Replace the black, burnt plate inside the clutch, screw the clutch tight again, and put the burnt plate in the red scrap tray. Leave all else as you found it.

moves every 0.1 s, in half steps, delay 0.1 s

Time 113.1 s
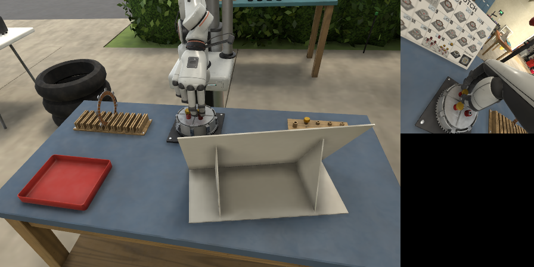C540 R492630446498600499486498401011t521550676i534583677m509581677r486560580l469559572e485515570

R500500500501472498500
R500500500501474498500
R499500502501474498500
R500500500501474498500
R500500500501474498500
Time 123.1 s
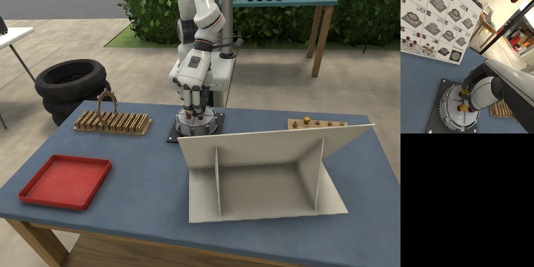C540 R493630446499600501456500410012t522551676i533584677m509583677r486561580l469559572e486516565

R498498501499468498500
R496500501499468498500
R498500501499468498500
R498498499499470498500
R498498499499470498500
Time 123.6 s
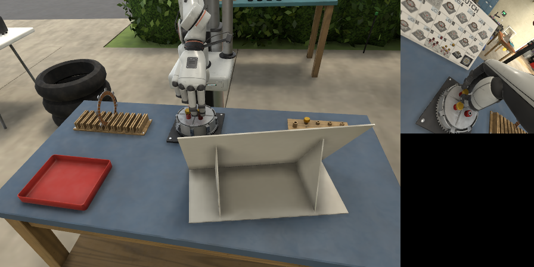C540 R493630446499600500486500401012t522551676i533584677m509583677r486561580l469559572e485515569

R498500499501472498500
R498500499500472500500
R498500499500474500500
R500498500499474498500
R500498500499472498500
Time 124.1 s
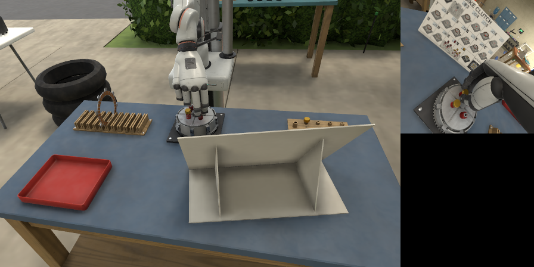C540 R492630445499600499512500401012t522551676i533584677m509583677r486561580l469559572e485515568

R498498499501472498500
R498498499501470498500
R500500500501462498500
R500498500501456498500
R500498500501456498500
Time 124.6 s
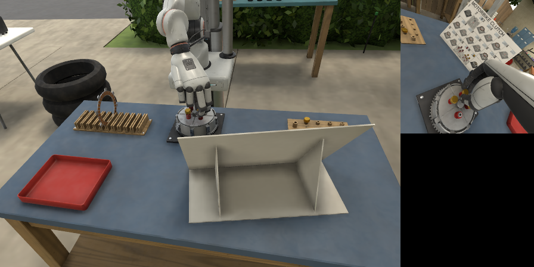C540 R492630445499600499542499409012t522551676i533584677m509583677r486561580l469559572e484516564

R501498498501454498500
R501498498501442498500
R500498500501428496500
R501498498503416497500
R501500498502406499500
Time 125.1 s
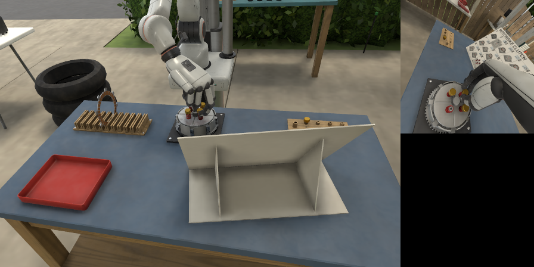C540 R492629445499600497584499446012t522551676i533584677m509583677r486561580l469559572e481518552

R501500498504394499500
R501500498504392499500
R502500499506404500500
R502500501506444500500
R502500501506482500500
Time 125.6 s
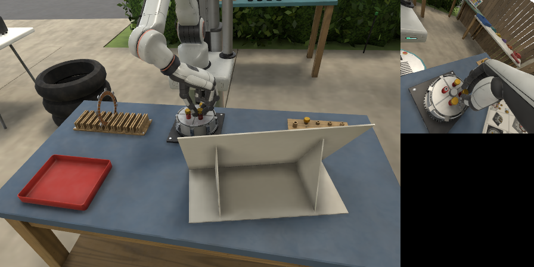C540 R492630444501600497594500533012t523550676i533584677m509583677r486561580l469559572e477528527

hold
hold
R501494502
R499492502
R499490502
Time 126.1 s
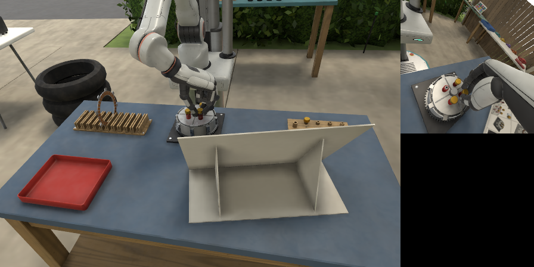C540 R492629444501600499593499536012t523550676i533584677m509583677r486561580l469559572e477530524

R499488502
R499488502t499507498i500498500m499497500
R499490504m499497499
R499494504i500497499
Rt500508498i499496499m500495498
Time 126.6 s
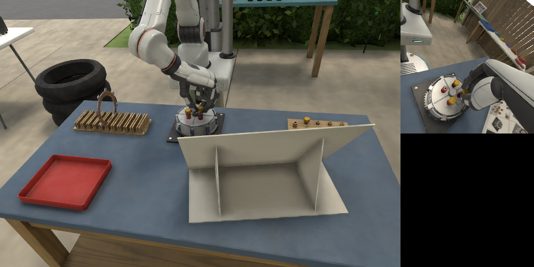C540 R492627444501600499593499536012t521551676i534585678m508584678r486561580l469559572e477530524

hold
Ri499496499
R499496502t500509497
R501480502500502500500
R510464503500508500500t501509497
